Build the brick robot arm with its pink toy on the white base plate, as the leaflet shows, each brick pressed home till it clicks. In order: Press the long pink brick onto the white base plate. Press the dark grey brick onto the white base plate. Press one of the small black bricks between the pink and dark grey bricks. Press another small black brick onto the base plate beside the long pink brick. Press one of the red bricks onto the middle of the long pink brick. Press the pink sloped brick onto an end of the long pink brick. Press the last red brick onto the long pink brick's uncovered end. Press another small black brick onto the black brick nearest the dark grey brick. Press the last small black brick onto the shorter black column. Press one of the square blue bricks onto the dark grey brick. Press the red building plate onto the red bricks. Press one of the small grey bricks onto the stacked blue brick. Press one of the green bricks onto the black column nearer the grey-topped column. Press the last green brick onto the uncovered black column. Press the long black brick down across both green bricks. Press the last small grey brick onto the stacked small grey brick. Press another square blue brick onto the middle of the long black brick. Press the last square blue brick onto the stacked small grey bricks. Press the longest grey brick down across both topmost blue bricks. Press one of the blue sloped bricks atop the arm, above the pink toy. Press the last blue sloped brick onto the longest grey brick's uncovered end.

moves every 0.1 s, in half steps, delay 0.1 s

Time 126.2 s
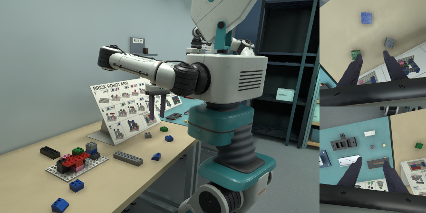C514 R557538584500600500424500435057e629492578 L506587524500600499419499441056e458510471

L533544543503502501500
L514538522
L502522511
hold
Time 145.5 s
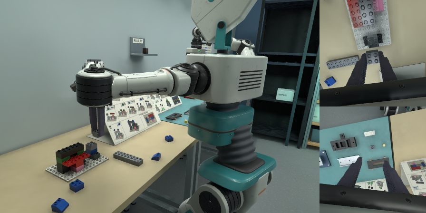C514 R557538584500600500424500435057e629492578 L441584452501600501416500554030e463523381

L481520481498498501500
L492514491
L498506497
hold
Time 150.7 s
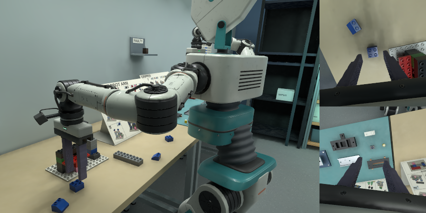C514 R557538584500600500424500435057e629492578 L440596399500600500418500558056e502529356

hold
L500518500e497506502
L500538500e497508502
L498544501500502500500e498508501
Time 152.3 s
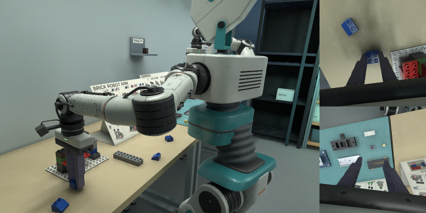C514 R557538584500600500424500435057e629492578 L440603399500600500419500558030e501530356

L490402518500496500500e480496505
L481402538500494500500e456496516
L469416557499494498500e432476523
L455446579499494498500e412464536
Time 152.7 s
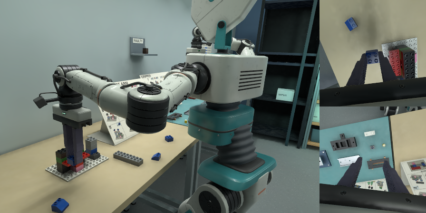C514 R557538584500600500424500435057e629492578 L437584405499600500417499555030e497529358

L451478596
L451496591500496500500
L461508574
L474518546
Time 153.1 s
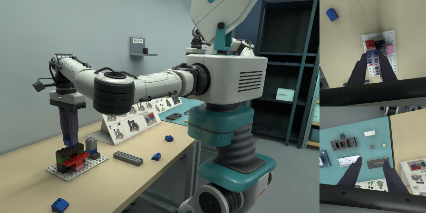C514 R557538584500600500424500435057e629493578 L427579424501600499415501553030e477523367

L488524522
L497516507
hold
L500500500
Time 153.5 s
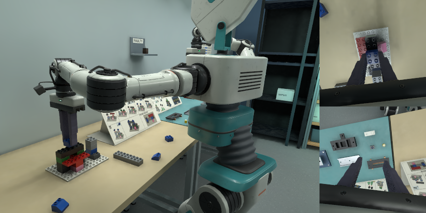C514 R557538584500600500424500435057e629493578 L424583428500600500415500552030e472523371

hold
L498502501
L498508501500498500500
L498514501
L500510500
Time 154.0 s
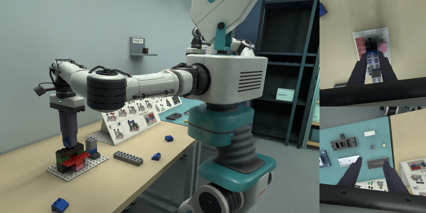C514 R557538584500600500424500435057e629493578 L424584428500600500414500552030e472523371

L503504498
L500504500
L496504505
L498502501
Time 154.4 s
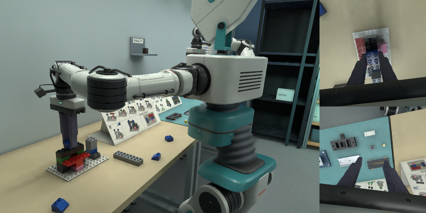C514 R557538584500600500424500435057e629493578 L424585428500600500414500552030e473523371

L501504494
L501510494
L500516500500500500500
L500522500
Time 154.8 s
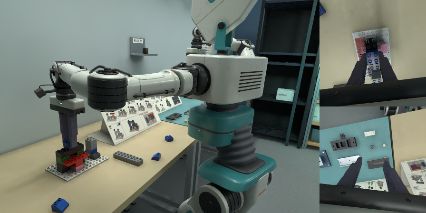C514 R558538584500600500424500435057e629493578 L424585428500600500414500552030e473522371

L500522500
L500524500
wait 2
L500514500500500500500
L499506503500500500515
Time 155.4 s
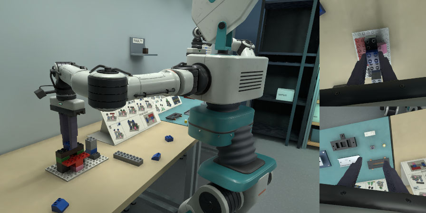C514 R558538584500600500424500435057e629493578 L424586428500600500414499552030e473522371

L499504503500500500513
hold
hold
L500496500
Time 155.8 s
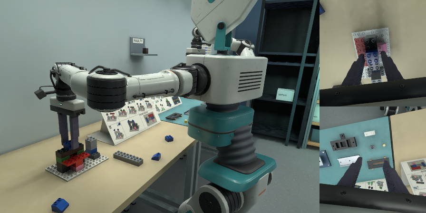C514 R557538584500600500424500435057e629493578 L424586429500600500414500552043e473522371

L501480502
L508464505500500500513
L528464523500502500500
L554472542499504498500
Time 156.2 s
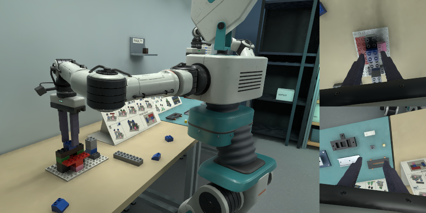C514 R557538584500600500424500435057e629493578 L424582429499600500414499552043e472522371

L578484558499510498500
L591494568500514500500
L599500573502516499500
L600502575501516497500
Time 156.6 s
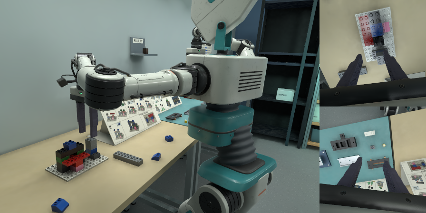C514 R557538584500600500424500435057e629493578 L440578441499600500418499557056e471522373

L600502575501518497500
L598500576501518497500
L598500576501518497500e443494575
Re503496501 L600502575501518497500e440486593
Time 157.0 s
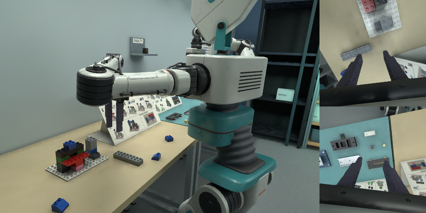C514 R557538584500600500424500435057e629492578 L464578459499600500427500569056e458521387

L601502576502518499500e442482608
L598500576502518499500
L600500575501518497500
L601500576501518497500
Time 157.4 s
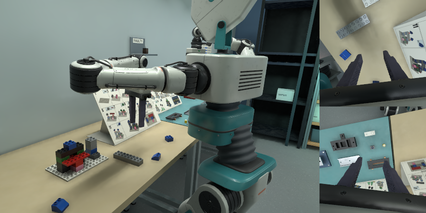C514 R557538584500600500424500435057e629492578 L483578473499600500436499577056e449519407

L601500576501518497500e490484663
L599502577501518497500e510482661
L593516572502516499500e526490649
L584534564502514499500
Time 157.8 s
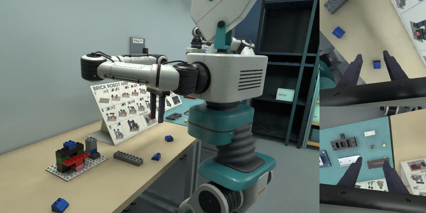C514 R557538584500600500424500435057e629492578 L504578489499600499447500585056e446515442

L559556546501512497500
L533574527
L515568512503502498500
L505548504503502498500
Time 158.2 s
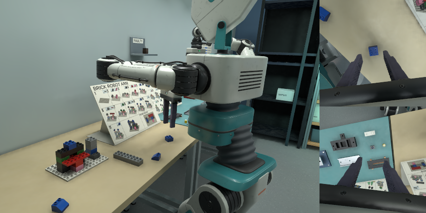C514 R557538584500600500424500435057e629492578 L518592499500600499454501589056e452522463

L501524502
hold
hold
hold
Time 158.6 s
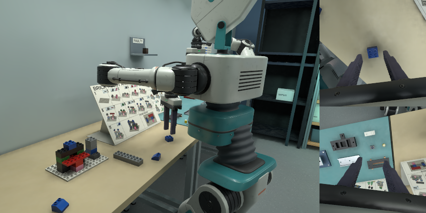C514 R557538584500600500424500435057e629492578 L518596499500600500455500589056e452524462

L501520502
L499538503
L501544502
L501538502
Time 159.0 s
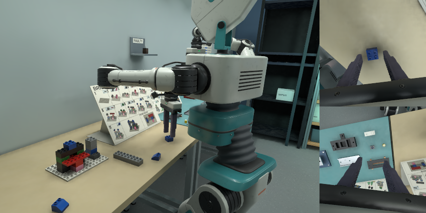C514 R557538584500600500424500435057e629492578 L518601500500600500455500589056e452527463

L501526502
L500514500500500500460
L500504500500500500460
L500500500500500500460
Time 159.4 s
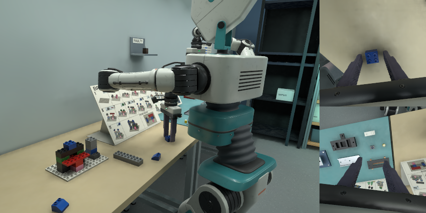C514 R557538584500600500424500435057e629492578 L518606500500600500455500589050e453530463

L500500500500500500460
L500500500500500500469
hold
L500496500
L499478498
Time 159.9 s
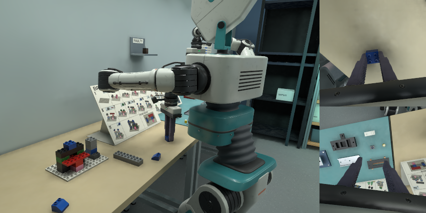C514 R557538584500600500424500435057e629492578 L518606500500600500455500589031e453530463

L496456498500502500500
L485426491500510500500
L468404482498520501500
L444408466498530501500
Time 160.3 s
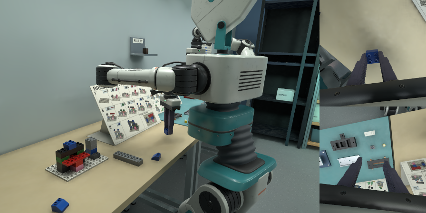C514 R557538584500600500424500435057e629492578 L516594498500600501460500592031e452525461

L423424451500536500500e472454386
L404450439500540500500
L396470435498540501500
L393486432498540501500
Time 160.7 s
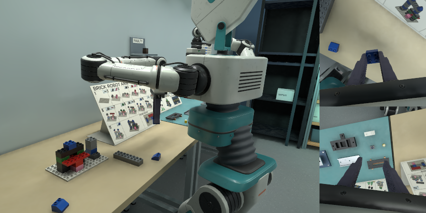C514 R557538584500600500424500435057e629493578 L498580488500600501486499599031e446516437

L390498432498540501500
L390502432498540501500e533510367
L390502432497540502500
L390502432499540503500
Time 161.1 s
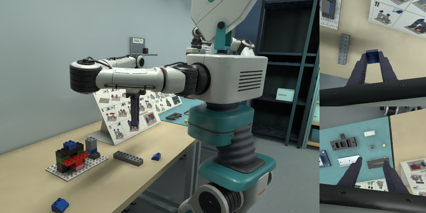C514 R557538584500600500424500435057e629492578 L475578473501600501516499599031e450519405

L389502430499538503500
L389502430499538503500
L393506432498536501500
L402508440498526501500
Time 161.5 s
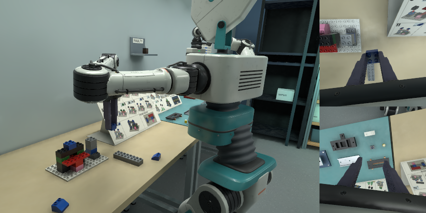C514 R557538584500600500424500435057e629492578 L452579459501600501543499590031e459521386

L420510450499514503500
L448518469499506503500
L472522482
L489516493
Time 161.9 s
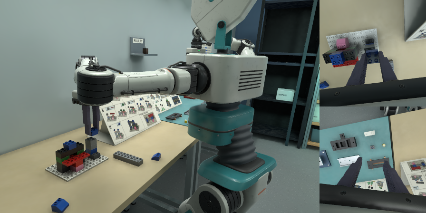C514 R557538584500600500424500435057e629492578 L437582449501600500552500585030e464521380

L496506498
hold
hold
L500508500
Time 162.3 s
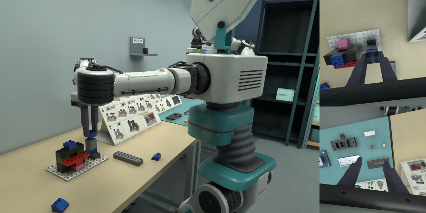C514 R557538584500600500424500435057e629492578 L436583449500600500552500585030e464521380

L502514499500498500500
L501512497
L498504497
L502504499
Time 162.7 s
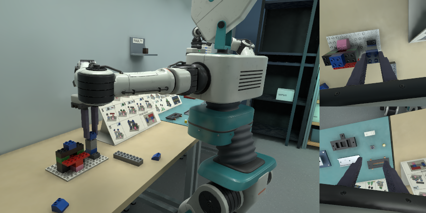C514 R557538584500600500424500435057e629492578 L436585449500600500551500586030e464521379

L504504502
L501504502
L496504500
L497510499
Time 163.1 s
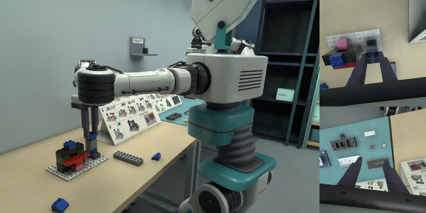C514 R557538584500600500424500435057e629492578 L436585449500600500551500586030e464521379

L500516500
L502522499
L502522499
L502524499
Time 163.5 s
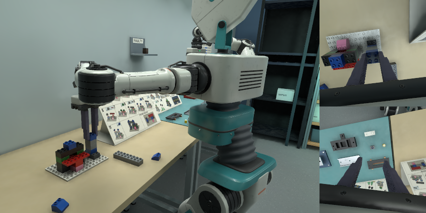C514 R558538584500600500424500435057e629492578 L436586449499600500551500586030e464521379

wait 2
L501514502
L499506503500500500514
L499504503500500500513
hold
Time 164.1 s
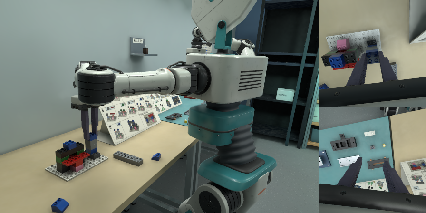C514 R557538584500600500424500435057e629492578 L436586449499600500551501586030e464521379

hold
hold
hold
L500496500
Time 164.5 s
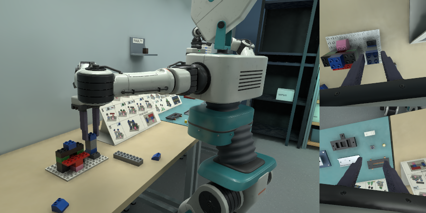C514 R557538584500600500424500435057e629492578 L436586449499600500551501586043e464521380

L500482500
L506466501502500499513
L529466498500500496500
L558474495496500493500
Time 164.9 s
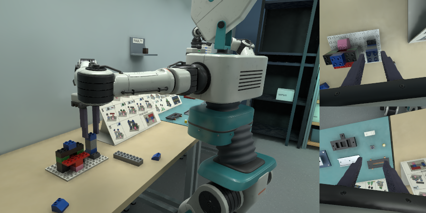C514 R557538584500600500424500435057e629492578 L437581449500600500551500586043e465521379

L589484492493498488500
L613496489491498485500
L619514488488498481500e501506494
L610534488488498481500e499506498
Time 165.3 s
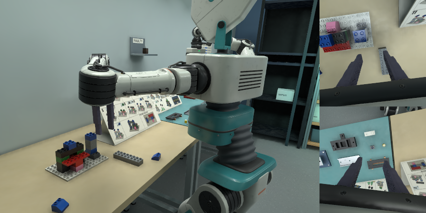C514 R557538584500600500424500435057e629492578 L455579448507600496550500586056e466521378

L584556491491498482500e497504502
L555570494492498484500
L528562497495500489500
L512544500
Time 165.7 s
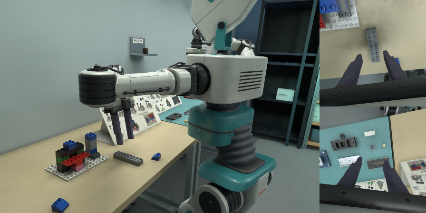C514 R557538584500600500424500435057e629492578 L473590446519597489549500587056e465522378

L503522501
hold
hold
L498520501
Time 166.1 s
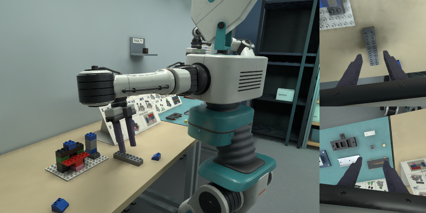C514 R557538584500600500424500435057e629492578 L474595446521597488549500587056e465522379

L498538501
L498544501
L499540503
L499526503
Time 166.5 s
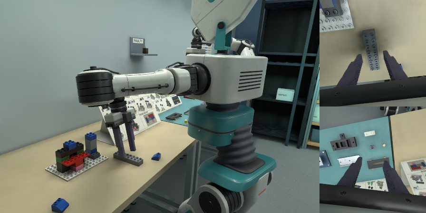C514 R557538584500600500424500435057e629492578 L474602446521597488549500587056e464523380

L500512500500500500460
L500504500500500500460
L500502500500500500460
L500500500500500500460
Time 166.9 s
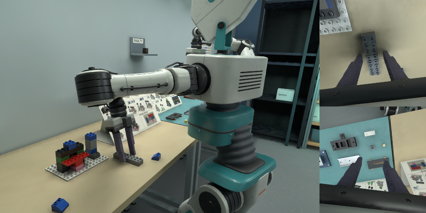C514 R557538584500600500424500435057e629492578 L474606446521597488550500587046e463523381

L500500500500500500490
L500500500501500502490
L500496500501500502490
L500478500500498500500
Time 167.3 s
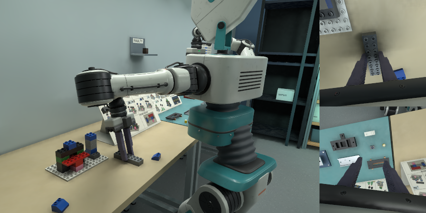C514 R557538584500600500424500435057e629492578 L474606446521597488550500587030e463523381

L497454499500490500500
L491422501500464500500
Re501500502 L484400501499436498500e531498467
L466396498499418498500
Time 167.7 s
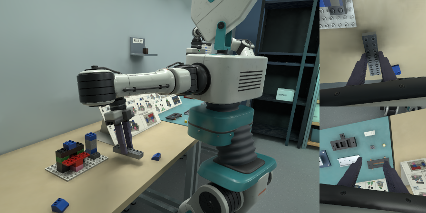C514 R557538584500600500424500435057e629492578 L473596446522597491538500592030e466522378

L446406496499410498500
L423430489499408498500
L402456485499408498500
L388478482500408500500
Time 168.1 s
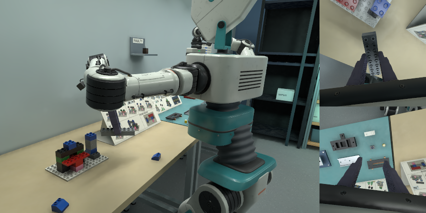C514 R557538584500600500424500435057e629492579 L462576445523597507475500597030e473522371

L385494481498412501500e504502495
L394506481498428501500e496502500
L410512483498446501500e491500505
L439520488499470503500e491498505
